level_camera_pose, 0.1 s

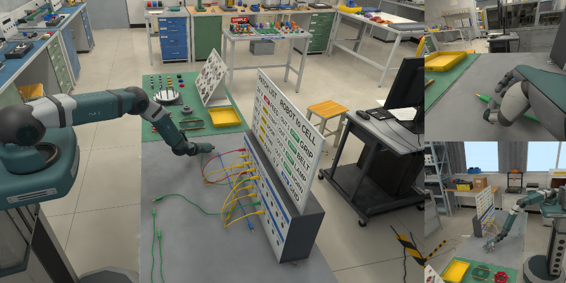R -36 875 1148, -5 70 71, 100 0 7, 11, tips 17 28 106, 17 66 107, 6 43 74. Base. Camera 889, 1 58 81, 100 -1 0
R491719537495570571600500507011t500500500i500500500m500500500 B500500500

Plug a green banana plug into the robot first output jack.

R491721541494570571600500508005t500505499i501496499m500500497
